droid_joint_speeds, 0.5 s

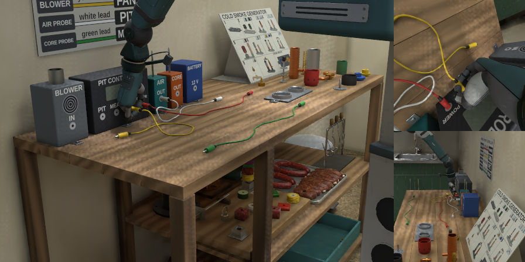R joints -23 78 64 23 -96, 660 215 837, 48 -45 -76, -25 76 -60, 1, tips 17 35 106, 19 57 108, 7 46 62. Torso joints 803. Base. Camera -511 832 1192, 78 -55 -30, -58 -81 -2

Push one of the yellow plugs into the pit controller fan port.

[0.00, 0.01, -0.02, 0.01, 0.00, 1.00, 0.003, 0.010, -0.006, 0.004, -0.010, -0.006, 0.000, 0.000, 0.000, 0.000, 0.000, 0.000, 0.000]
